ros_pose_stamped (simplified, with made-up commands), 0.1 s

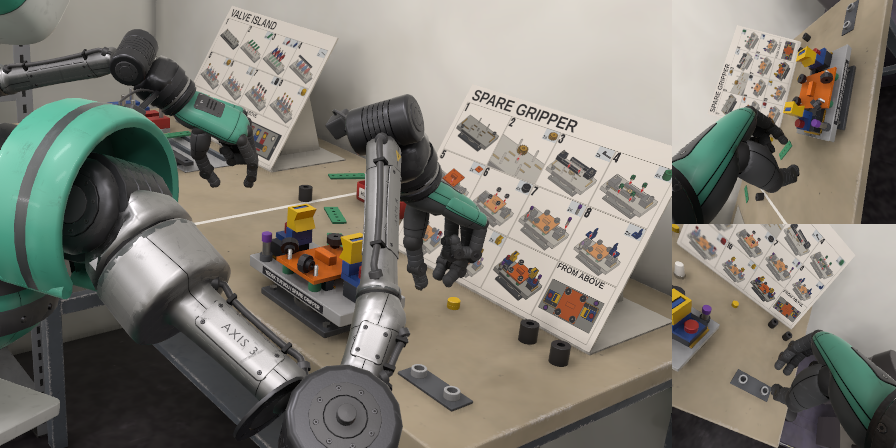R 365 -443 153, 0 0 -100, 87 -50 0, 19, tips 15 30 124, 24 64 125, 6 64 125, -10 40 66, -22 39 59. L 509 -84 159, 36 1 -93, -30 95 -10, 20, tips 15 -22 124, 15 -71 126, 6 -44 74, -10 -40 66, -21 -39 59. Base. Camera -583 -725 593, 85 37 -36, 42 -91 6
right_pose: {position: {x: 0.3646, y: -0.4430, z: 0.1534}, orientation: {x: -0.866, y: -0.500, z: 0.001, w: 0.001}}
right_gripper: {position: 0.0192}
right_thumb: {thumb_x: 0.0146, thumb_y: 0.0296, thumb_z: 0.1242}
right_index: {index_x: 0.0241, index_y: 0.0638, index_z: 0.1252}
right_middle: {middle_x: 0.0063, middle_y: 0.0638, middle_z: 0.1253}
right_ring: {ring_x: -0.0097, ring_y: 0.0402, ring_z: 0.0657}
right_little: {little_x: -0.0215, little_y: 0.0386, little_z: 0.0595}
left_pose: {position: {x: 0.5091, y: -0.0835, z: 0.1593}, orientation: {x: -0.159, y: 0.970, z: -0.024, w: 0.182}}
left_gripper: {position: 0.0202}
left_thumb: {thumb_x: 0.0153, thumb_y: -0.0223, thumb_z: 0.1241}
left_index: {index_x: 0.0154, index_y: -0.0712, index_z: 0.1257}
left_middle: {middle_x: 0.0061, middle_y: -0.0438, middle_z: 0.0742}
left_ring: {ring_x: -0.0097, ring_y: -0.0398, ring_z: 0.0662}
left_little: {little_x: -0.0214, little_y: -0.0391, little_z: 0.0592}
base: {forward: 0.0000, left: 0.0000, turn_left: 0.000}

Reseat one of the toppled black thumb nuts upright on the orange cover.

right_pose: {position: {x: 0.3647, y: -0.4427, z: 0.1539}, orientation: {x: -0.866, y: -0.500, z: 0.001, w: 0.001}}
right_gripper: {position: 0.0190}
right_thumb: {thumb_x: 0.0146, thumb_y: 0.0293, thumb_z: 0.1243}
right_index: {index_x: 0.0240, index_y: 0.0637, index_z: 0.1252}
right_middle: {middle_x: 0.0062, middle_y: 0.0645, middle_z: 0.1252}
right_ring: {ring_x: -0.0097, ring_y: 0.0402, ring_z: 0.0655}
right_little: {little_x: -0.0213, little_y: 0.0387, little_z: 0.0596}
left_pose: {position: {x: 0.5011, y: -0.1330, z: 0.1617}, orientation: {x: -0.155, y: 0.959, z: 0.005, w: 0.238}}
left_thumb: {thumb_x: 0.0154, thumb_y: -0.0222, thumb_z: 0.1241}
left_index: {index_x: 0.0153, index_y: -0.0708, index_z: 0.1256}
left_middle: {middle_x: 0.0060, middle_y: -0.0440, middle_z: 0.0744}
left_ring: {ring_x: -0.0097, ring_y: -0.0402, ring_z: 0.0658}
left_little: {little_x: -0.0212, little_y: -0.0391, little_z: 0.0588}
base: {forward: -0.0001, left: -0.0001, turn_left: 0.000}
